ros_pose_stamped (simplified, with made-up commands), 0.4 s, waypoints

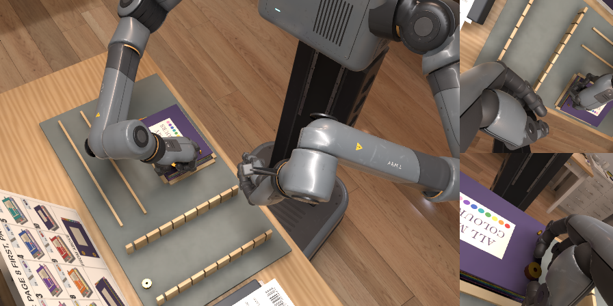R 427 -102 45, -2 2 -100, -90 44 2, 18, tips 17 22 107, 26 70 109, 6 44 75, -13 40 66. L 432 85 257, -50 -79 -36, -34 -20 92, 5, tips 17 -36 124, 24 -58 124, 6 -58 124, -14 -58 121. Camera 903 357 1091, -47 -31 -83, -63 77 6
right_pose: {position: {x: 0.4270, y: -0.1017, z: 0.0455}, orientation: {x: 0.528, y: -0.849, z: -0.012, w: 0.004}}
right_gripper: {position: 0.0184}
right_thumb: {thumb_x: 0.0170, thumb_y: 0.0220, thumb_z: 0.1073}
right_index: {index_x: 0.0261, index_y: 0.0701, index_z: 0.1090}
right_middle: {middle_x: 0.0056, middle_y: 0.0437, middle_z: 0.0748}
right_ring: {ring_x: -0.0131, ring_y: 0.0401, ring_z: 0.0664}
left_pose: {position: {x: 0.4321, y: 0.0851, z: 0.2571}, orientation: {x: 0.768, y: -0.297, z: -0.107, w: 0.556}}
left_gripper: {position: 0.0054}
left_thumb: {thumb_x: 0.0167, thumb_y: -0.0358, thumb_z: 0.1236}
left_index: {index_x: 0.0245, index_y: -0.0576, index_z: 0.1243}
left_middle: {middle_x: 0.0056, middle_y: -0.0579, middle_z: 0.1245}
left_ring: {ring_x: -0.0135, ring_y: -0.0579, ring_z: 0.1213}

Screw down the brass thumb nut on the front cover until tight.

right_pose: {position: {x: 0.4245, y: -0.1033, z: 0.0453}, orientation: {x: 0.716, y: -0.697, z: -0.010, w: 0.007}}
right_gripper: {position: 0.0186}
right_thumb: {thumb_x: 0.0169, thumb_y: 0.0219, thumb_z: 0.1073}
right_index: {index_x: 0.0261, index_y: 0.0705, index_z: 0.1086}
right_middle: {middle_x: 0.0056, middle_y: 0.0437, middle_z: 0.0749}
right_ring: {ring_x: -0.0132, ring_y: 0.0401, ring_z: 0.0663}
left_pose: {position: {x: 0.4318, y: 0.0850, z: 0.2573}, orientation: {x: 0.768, y: -0.297, z: -0.107, w: 0.557}}
left_thumb: {thumb_x: 0.0173, thumb_y: -0.0364, thumb_z: 0.1232}
left_index: {index_x: 0.0243, index_y: -0.0570, index_z: 0.1245}
left_middle: {middle_x: 0.0056, middle_y: -0.0580, middle_z: 0.1245}
left_ring: {ring_x: -0.0139, ring_y: -0.0578, ring_z: 0.1213}
